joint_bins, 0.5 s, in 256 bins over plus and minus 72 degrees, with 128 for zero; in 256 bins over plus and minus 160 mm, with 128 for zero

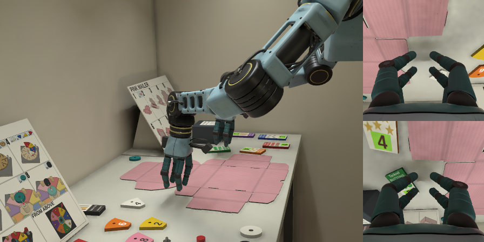R joints 27 27 -33 75 34 -80 -74, 525 -248 858, 13 1 -99, -9 100 0, 22, tips 19 -18 131, 19 20 131, -19 20 131, -19 -20 131. L joints 33 37 -55 86 42 -76 -45, 487 216 856, 14 2 -99, -9 100 0, 25, tips 19 19 132, 19 -22 132, -19 -22 132, -19 20 132. Torso joints 841. Base. Camera -57 1260 1263, 44 -88 -20, -90 -44 -4

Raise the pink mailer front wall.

128 128 128 127 128 128 128 44 128 128 129 128 128 129 128 128 129 128 128 129 128 128 128 128 128 128 128 44 128 128 127 128 129 128 128 129 128 128 126 128 128 128 128 128
